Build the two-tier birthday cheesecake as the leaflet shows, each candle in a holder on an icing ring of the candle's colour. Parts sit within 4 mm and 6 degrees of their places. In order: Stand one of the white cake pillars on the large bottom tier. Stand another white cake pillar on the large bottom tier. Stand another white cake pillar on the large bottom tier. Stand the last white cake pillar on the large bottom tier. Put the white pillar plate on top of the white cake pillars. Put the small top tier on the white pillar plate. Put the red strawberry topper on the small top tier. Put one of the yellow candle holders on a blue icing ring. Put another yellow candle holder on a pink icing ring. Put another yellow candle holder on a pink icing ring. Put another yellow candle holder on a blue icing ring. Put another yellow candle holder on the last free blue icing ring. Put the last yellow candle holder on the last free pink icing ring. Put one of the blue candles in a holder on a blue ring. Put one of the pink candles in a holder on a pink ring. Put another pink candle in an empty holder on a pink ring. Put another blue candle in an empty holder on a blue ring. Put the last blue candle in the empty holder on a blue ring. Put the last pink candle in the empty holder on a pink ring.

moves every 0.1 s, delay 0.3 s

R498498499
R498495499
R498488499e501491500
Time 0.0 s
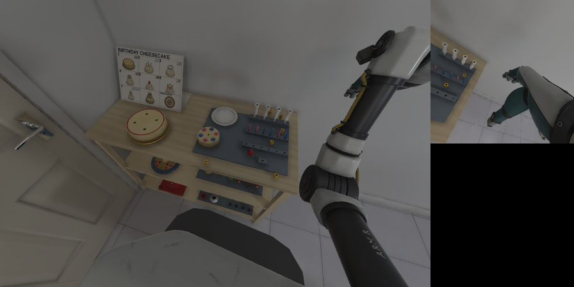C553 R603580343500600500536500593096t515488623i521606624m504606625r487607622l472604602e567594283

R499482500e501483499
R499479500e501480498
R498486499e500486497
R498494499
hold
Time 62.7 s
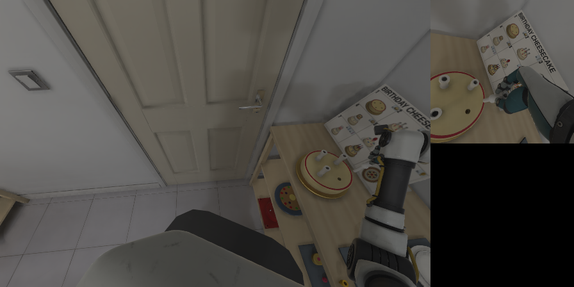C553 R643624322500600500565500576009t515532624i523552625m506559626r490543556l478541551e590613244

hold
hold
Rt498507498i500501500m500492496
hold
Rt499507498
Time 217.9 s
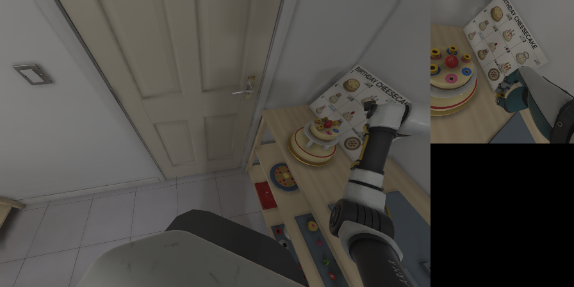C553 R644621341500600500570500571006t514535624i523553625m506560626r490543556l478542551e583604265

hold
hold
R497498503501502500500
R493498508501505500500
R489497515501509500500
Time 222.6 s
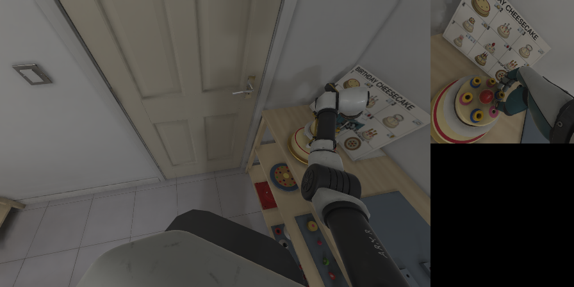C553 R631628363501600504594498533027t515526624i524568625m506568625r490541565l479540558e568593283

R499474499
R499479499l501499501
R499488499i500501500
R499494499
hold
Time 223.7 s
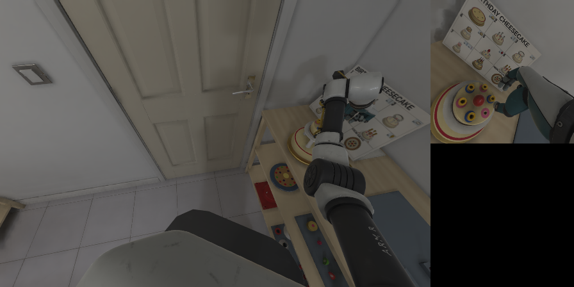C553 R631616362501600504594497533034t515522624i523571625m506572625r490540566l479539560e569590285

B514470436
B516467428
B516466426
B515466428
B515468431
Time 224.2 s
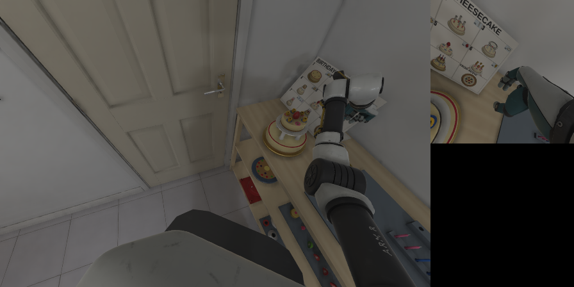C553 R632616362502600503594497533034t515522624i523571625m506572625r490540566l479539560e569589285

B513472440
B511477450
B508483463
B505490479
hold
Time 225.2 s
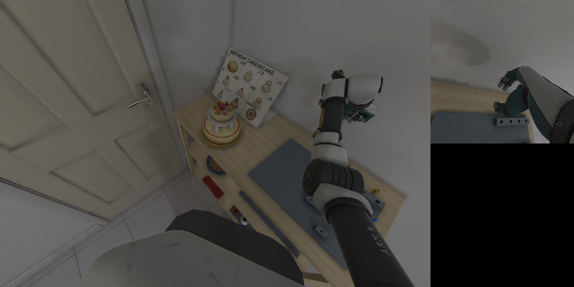C553 R630616363501600504594498533034t515522624i523571625m506572625r490540566l479539560e567590285

hold
hold
hold
hold
R502501495500501500500
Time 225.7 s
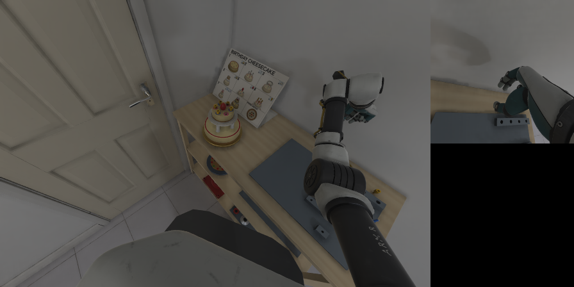C553 R631616362501600504594498533034t515522624i523571625m506572625r490540566l479539560e568590285

R506505490
R512511483500503500500
R516517476500504500500
R521522469499506500500
R524524464499507500500
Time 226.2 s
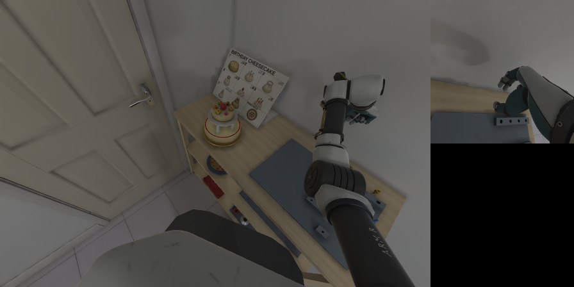C553 R633617361501600504595498532034t515522624i523571625m506572625r490540566l479539560e569591284

R526526463499507500500
R526528462500506500500
R527528463500506500500
R527527464499507500500
R527527464499507500500
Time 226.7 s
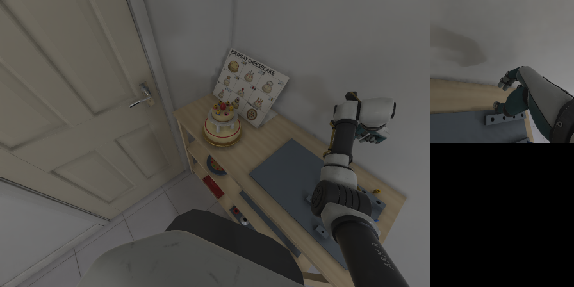C553 R644629345501600502598498522034t515522624i523571625m506572625r490540566l479539560e575601274

R527528463499507501500
R527527462499507500500
R527526461499507500500
R525524464500506500500
R522520469500505500500
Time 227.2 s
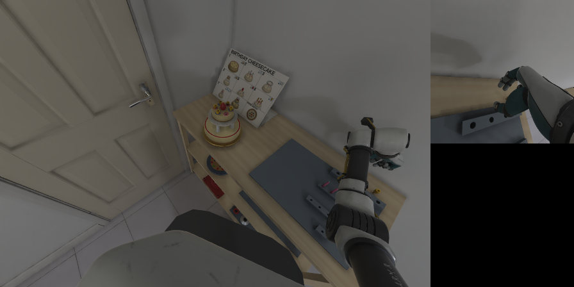C553 R659645327501600501599499511034t515522624i523571625m506572625r490540566l479539560e583608261

R516516476500504500500
R510510484500503500500
R504504492
hold
hold
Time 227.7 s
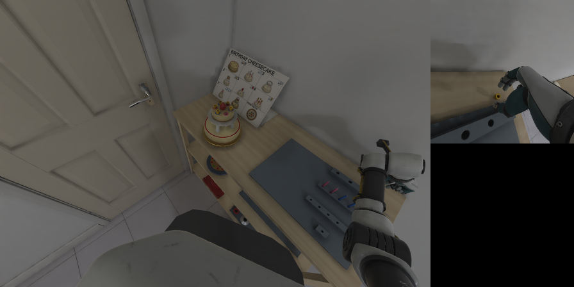C553 R671657311500600500600500500034t515522624i523571625m506572625r490540566l479539560e589609252

hold
hold
R498502500
R497506500
R498510500
R499512499
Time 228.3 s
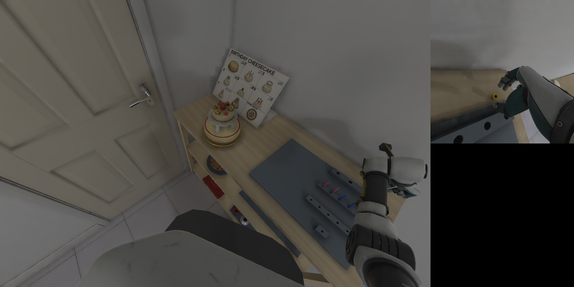C553 R673659309500600500600500499034t515522624i523571625m506572625r490540566l479539560e590609251

R499511499
R498507499
R498502500
hold
hold
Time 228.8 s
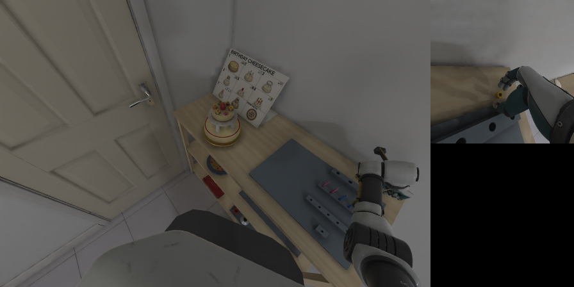C553 R673665309500600500600500499034t515522624i523571625m506572625r490540566l479539560e589609252

Rt500506500i500496500m500495500
hold
Ri500495500m500495500
Rt500505500i500495500m500495500
Rt500504500i500495500m500495500
Rt500504500i500495500m500495500
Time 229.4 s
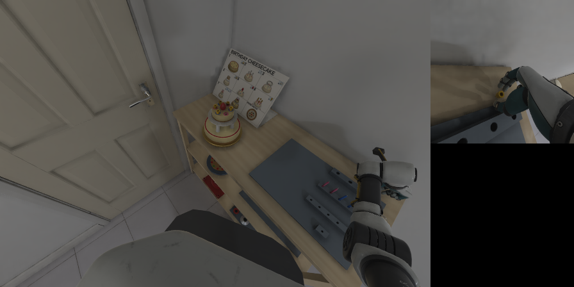C553 R672666309500600500600500499027t515526624i523569625m506568626r490540566l479539560e589609253

Rt500505500i500495500m500494500
Ri500495500m500495500
Rt500505500i500495500m500494500
Rt500500499i500495500m500500499
R499497499t500503499i500499500m500498499
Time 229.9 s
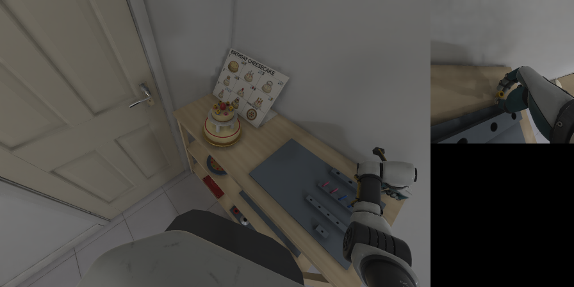C553 R672666309500600500600500499014t515532625i524561625m506561626r490540566l479539560e589609253

R499493499t501508498i500498499m500496498r500500499l500500499
R499486499t501513497i499497498m500494498r500500497l500500497
R499473500t501510498l501500497
R500461501r500500497
R500450503500499500500r500500497l501501497
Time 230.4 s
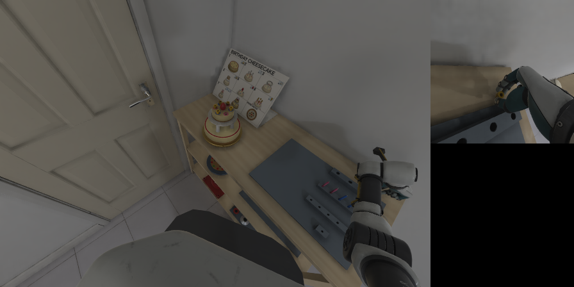C553 R673665309500600500600500499011t515533625i524558626m506559626r490540566l479539560e589609252

R500446505
R498443506499499500500
R497444506499499500500t500511496i499496499m500493497r500500497l500500498
R496447506500499500500t500509497i499497499m500494497l500500498
R496451506500499500500
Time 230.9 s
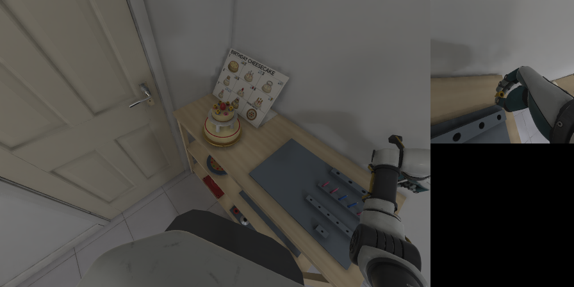C553 R673646310500600501600500500009t515534625i524558625m506559626r490540562l479540555e592608252

R496461505500499500500r500501498l500501498
R497472503500499500500i500497499
R497485501
R498493500r499501499l500501499
hold
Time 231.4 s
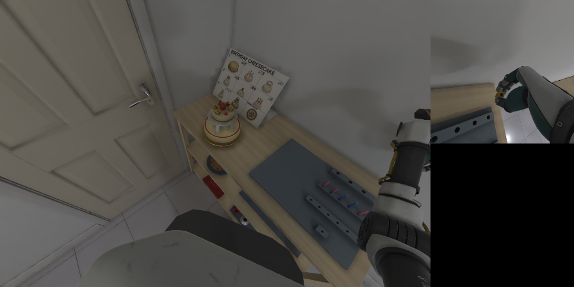C553 R672621313500600500600500502009t515534625i523558625m506559626r490540559l479540553e595601257

hold
B499501503
B498504510
B496509521
R497497500 B493515533
B490520545
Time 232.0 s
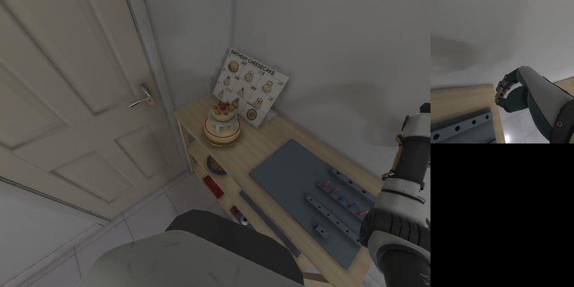C553 R671617314500600500600500502009t515534625i524558625m506559626r490542557l478541551e595599258

B487523554
B485526562
B484530569
B482532575
B481533579
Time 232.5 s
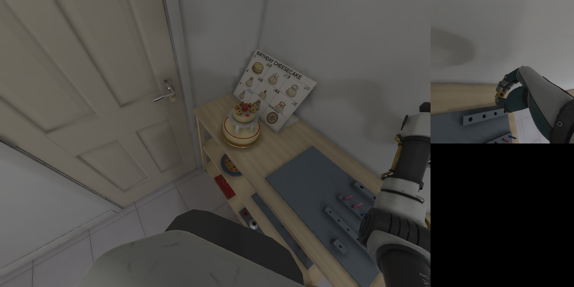C553 R671617314500600500600500502009t515534625i524558625m506559626r490542557l478541551e595600258

B481534581
B481534580
B481533577
B482532576
B484529568
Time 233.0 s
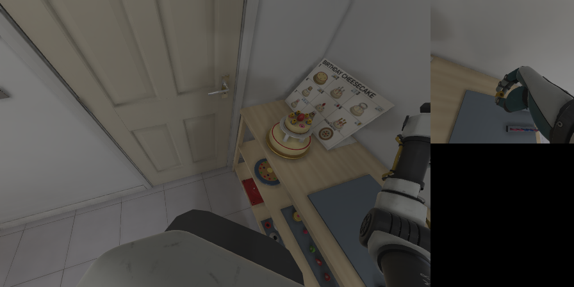C553 R671617314500600500600500502009t515534625i524558625m506559626r490542557l478541551e595599258

B485527562
B488523554
B490518545
B492514534
B495510522
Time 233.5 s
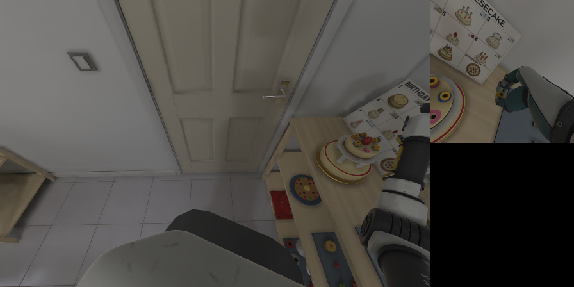C553 R672617313500600500600500502009t515534625i524558625m506559626r490542557l478541551e596599258

B498505510
hold
hold
hold
hold
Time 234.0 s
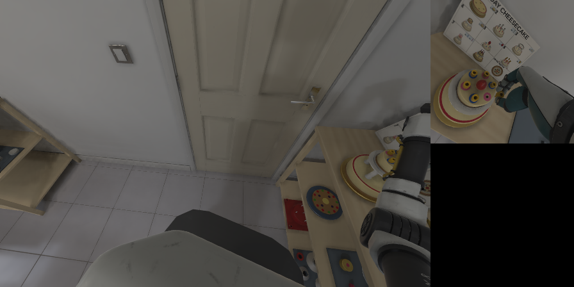C553 R672617314500600500600500502009t515534625i524558625m506559626r490542557l478541551e597599258

hold
R496496504500499499500
R495497508
R496503508500499499500
R497509505
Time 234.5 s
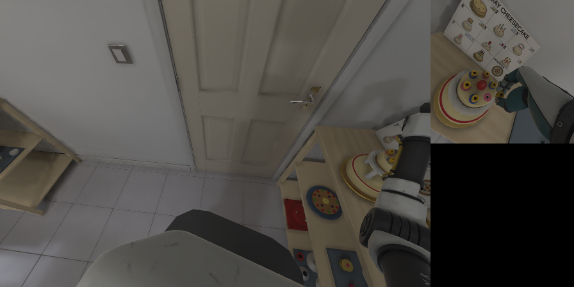C553 R671617314500600500600500502009t515534625i524558625m506559626r490542557l478541551e596599258

R498508502
hold
hold
hold
hold
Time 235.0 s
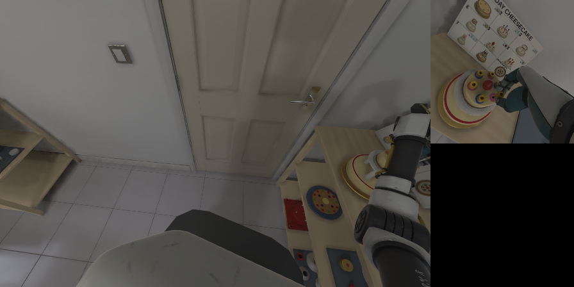C553 R671620317501600500600499504009t515534625i524558625m506559626r490542557l478541551e594600260

R499502499500499500500
R500506498
R500508497
R499507498
R498506499
R498505500
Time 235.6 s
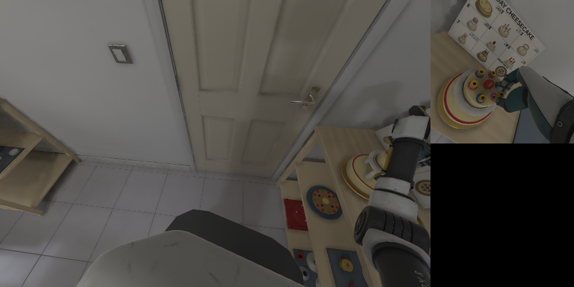C553 R671622317501600500600499505009t515534625i524558625m506559626r490542557l478541551e594600259

R498502499
hold
hold
hold
R499502499501500501500
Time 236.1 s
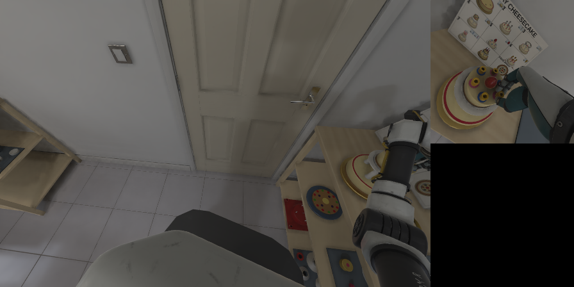C553 R671626316501600500600499505009t515534625i524558625m506559626r490542557l478541551e593602258

R499505498502500502500t501507498i499498499m500496498r500501499
R499504498t500502500i500499500m500499500r500501500
Rt500499500i500501500m500501500r500499500
Rt500497500i500503500m500503500r500499500
Rt500495500i500505500m500505500
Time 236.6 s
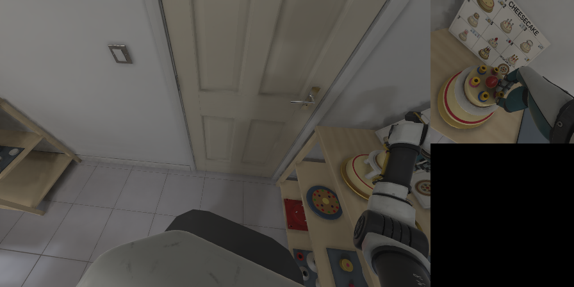C553 R671627316499600502600501504010t515534625i524558625m507559626r490542557l478541551e594602257

Rt500492499i500509500m500509499r500500503l500500503
Rt500495499i500507500m500506499r500499504l500499503
Rt500497500i500504500m500503500r500501505l501498506
Rr500499505l500499504
Rr500499504l500500503
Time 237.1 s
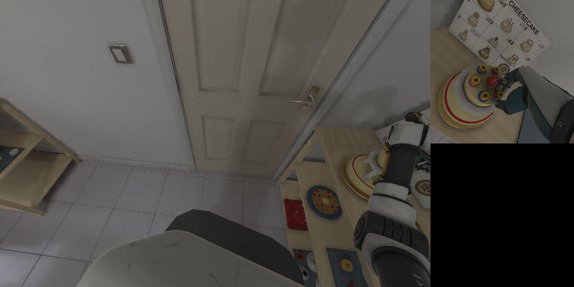C553 R671627316499600502600501504023t515527624i524565625m507566625r490541558l478541552e594602257

Rr500499503l500500502
R499493499t500501500r500500502
R499487499r500500502
R500478498l500500501
R501473495
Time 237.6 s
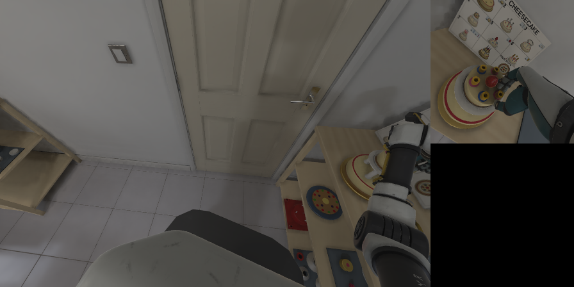C553 R671627316499600502600501504027t515526625i524567625m507568626r490540565l478540558e594602257

R505476489
R510484482500499500500t500505500i500496500m500495500l501499501
R514494473499498500500
R516501468499497500500i500495500
R514504471t500504499i500498500m500497499r500500499
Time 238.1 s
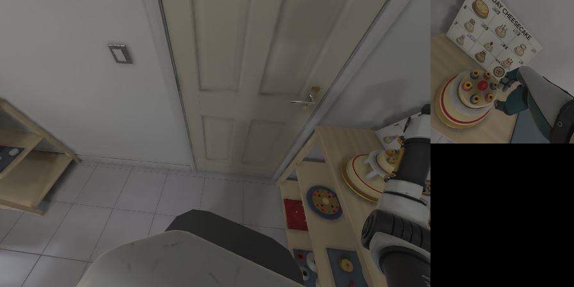C553 R673618313499600502600500505026t515527625i524567625m507567626r490540566l478540559e597599257

R510503479500499499500t500501500m500499500r500501500
R504501489
R500499496
hold
hold
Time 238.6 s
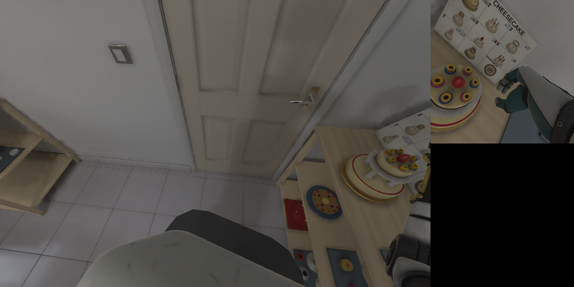C553 R680619301500600501600500508015t515532624i524562625m507562625r490540566l479539560e603600245

hold
B499499497
B496497486
B491495471
B486493457
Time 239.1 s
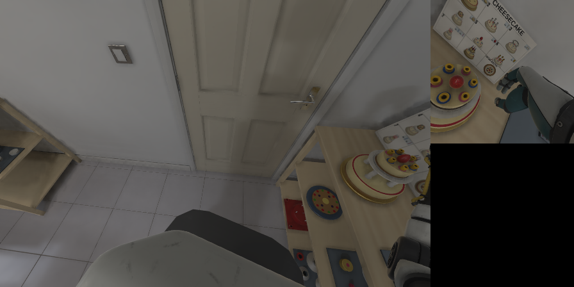C553 R680619300500600501600500508016t515532625i524562625m507562626r490541566l479539560e603601244

B481490445
B478488435
B476488428
B476488427
B476488428
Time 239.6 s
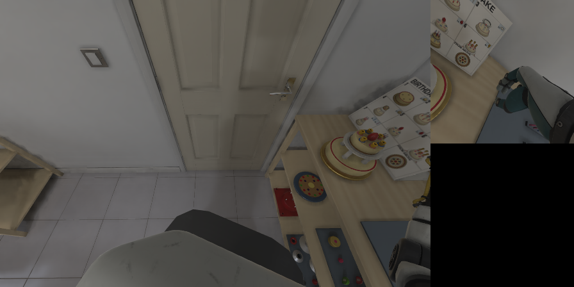C553 R680619299500600500600500508016t515532625i524562625m507562626r490541566l479539560e603601246

B478489432
R498498501 B480490439
B484491451
B489493465
B494497480
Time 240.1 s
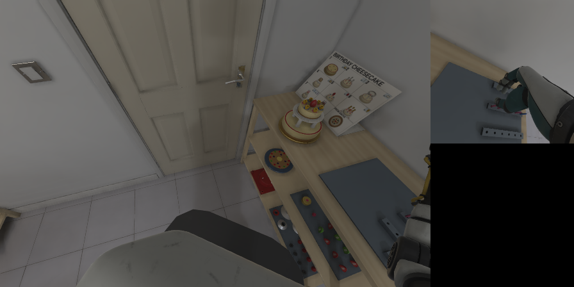C553 R680619301500600501600500508015t515532625i524562625m507562626r490541566l479539560e603601248

hold
hold
hold
hold
hold
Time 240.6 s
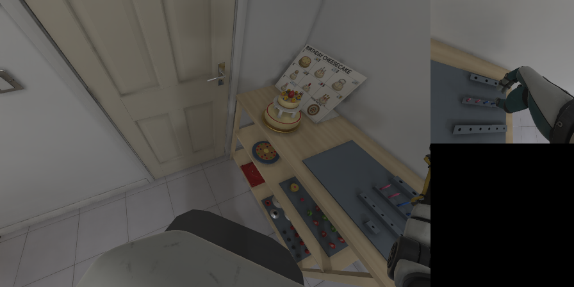C553 R680619301500600501600500508015t515532625i524562625m507562626r490541566l479539560e603601244

hold
hold
hold
hold
R499502498
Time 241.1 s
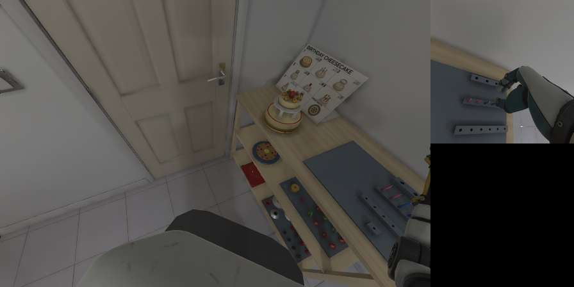C553 R681619300500600501600500508015t515532625i524562625m507562626r490541566l479539560e603600244

R501508496
R502519492
R503528490500499500500
R504538487
R505543486
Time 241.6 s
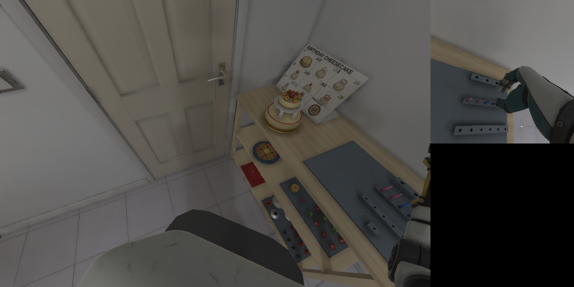C553 R681622299500600501600500508015t515532625i524562625m507562626r490541566l479539560e603601243

R504542488500499499500
R503537491
R501527495
R500518497
R499508498
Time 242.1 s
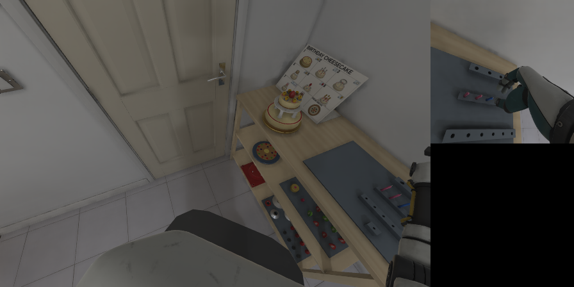C553 R684643294500600500600500510015t515532625i524562625m507562626r490541566l479539560e601606236

hold
R499497500500500500500
R499497500
hold
R498501500
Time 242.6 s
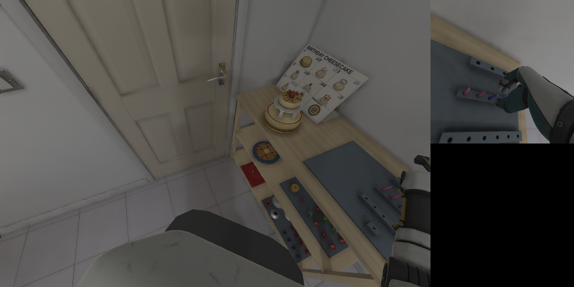C553 R684650292500600500600500510015t515532625i524562625m507562626r490541566l479539560e600608235

R497505500
R497510500
R498514500
R499514500
R499510500
